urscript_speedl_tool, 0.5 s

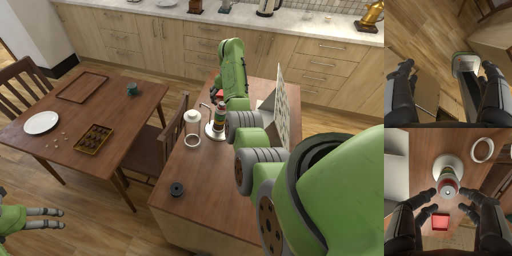R 141 595 666, 0 100 7, -100 0 3, 43, tips 19 -30 147, 18 29 146, -18 29 147, -18 -29 146. L -451 597 115, 0 100 0, 88 0 47, 126, tips 18 74 147, 18 -74 147, -18 -74 147, -18 74 147. Base. Head -28 50. Camera 799, 0 77 64, 100 0 0

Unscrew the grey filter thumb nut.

speedl(in_tool([0.015, -0.030, -0.001, 0.13, 0.00, 1.96]), a=5) # right
rq_move(168) # right
set_thumb([0.000, 0.000, 0.000]) # right
set_index([0.000, 0.000, 0.000]) # right
set_middle([0.000, 0.000, 0.000]) # right
set_ring([0.000, 0.000, 0.000]) # right
speedl(in_tool([0.000, 0.000, 0.000, 0.00, 0.00, 0.00]), a=5) # left
rq_move(0) # left
set_thumb([0.000, 0.000, 0.000]) # left
set_index([0.000, 0.000, 0.000]) # left
set_middle([0.000, 0.000, 0.000]) # left
set_ring([0.000, 0.000, 0.000]) # left
set_base([0.000, 0.000, 0.000])
set_head([0.00, 0.00])
